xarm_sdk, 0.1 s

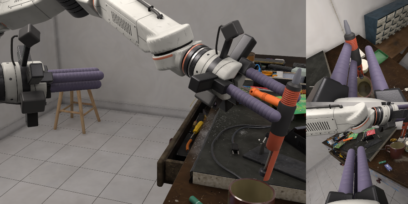R 632 -97 1175, 69 72 -6, 66 -60 45, 10. L 956 -124 1158, 84 -48 -26, -49 -87 4, 37. Camera 928 -655 1347, -30 90 -33, 95 32 0
right.set_servo_cartesian([632.1, -97.2, 1175.2, 97.4, -62.9, 129.4])
right.set_gripper_position(72)
left.set_servo_cartesian([956.2, -124.1, 1158.4, 172.1, -74.7, -21.7])
left.set_gripper_position(273)

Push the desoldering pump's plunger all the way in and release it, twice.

right.set_servo_cartesian([631.9, -95.5, 1175.5, 97.6, -62.8, 129.3])
left.set_servo_cartesian([957.3, -122.7, 1150.5, 171.8, -75.2, -21.6])
left.set_gripper_position(205)
